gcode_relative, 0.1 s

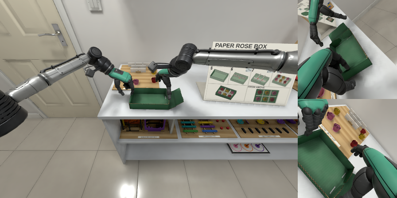R 628 -66 871, 0 0 -100, 96 30 0, 96, tips 15 -28 114, 21 122 114, 4 120 116, -13 124 110, -28 115 94. L 640 117 837, 0 -9 -100, 2 100 -9, 18, tips 15 -24 125, 15 -70 126, 7 -43 74, -10 -41 66, -22 -39 60. Base. Head 0 27. Camera 203 1 1191, 74 0 -67, 0 -100 0

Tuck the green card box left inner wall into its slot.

T1 G91 G1 X-0.5 Y-9.2 Z2.2 A0.2 B-0.3 C3.7 S96.0
T1 M100 (thumb) -0.1 1.0 0.5
T1 M100 (index) -0.1 -2.3 1.8
T1 M100 (middle) 0.3 -1.3 0.7
T1 M100 (ring) 0.0 -0.9 1.1
T1 M100 (little) 0.2 -1.7 2.1
T2 G91 G1 X0.3 Y-3.1 Z7.9 A0.0 B0.0 C0.0 S21.1
